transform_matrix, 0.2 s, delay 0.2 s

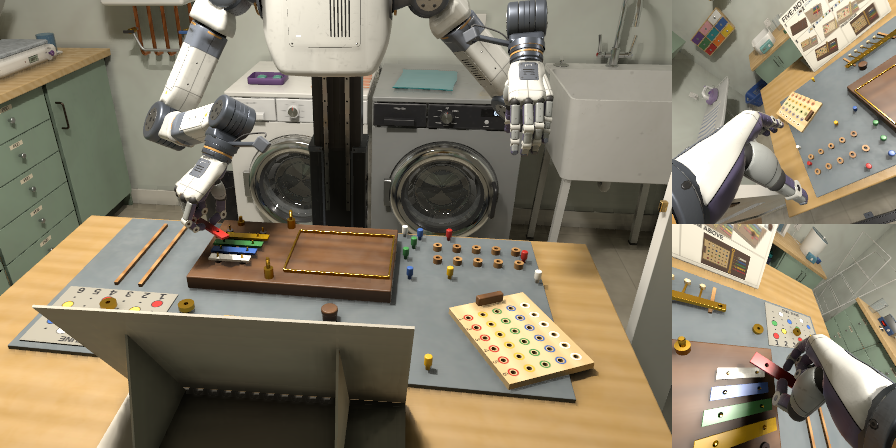R 481 -194 951, 0 0 -100, 84 -55 0, 6, tips 18 32 106, 18 61 107, 7 44 64, -10 42 57, -22 41 52. L 368 388 1112, 0 0 -100, -100 0 0, 96, tips 15 12 123, 21 -106 124, 4 -106 125, -13 -107 122, -28 -104 102. Base. Camera 1418 181 1490, -87 -11 -48, -12 99 -2
right matrix: 0.549 0.836 -0.001 0.481 0.836 -0.549 -0.002 -0.194 -0.002 0.000 -1.000 0.951; gripper: 0.006; thumb: 0.018 0.032 0.106; index: 0.018 0.061 0.107; middle: 0.007 0.044 0.064; ring: -0.010 0.042 0.057; little: -0.022 0.041 0.052
left matrix: -0.001 -1.000 0.000 0.368 -1.000 0.001 -0.001 0.388 0.001 0.000 -1.000 1.112; gripper: 0.096; thumb: 0.015 0.012 0.123; index: 0.021 -0.106 0.124; middle: 0.004 -0.106 0.125; ring: -0.013 -0.107 0.122; little: -0.028 -0.104 0.102
base: 0.000 0.000 0.000

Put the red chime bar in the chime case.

right matrix: 0.278 0.961 -0.005 0.436 0.961 -0.278 0.000 -0.169 -0.001 -0.005 -1.000 0.951; gripper: 0.001; thumb: 0.018 0.035 0.105; index: 0.018 0.058 0.106; middle: 0.007 0.045 0.065; little: -0.021 0.041 0.052
left matrix: -0.001 -1.000 0.000 0.368 -1.000 0.001 0.000 0.388 0.000 0.000 -1.000 1.112
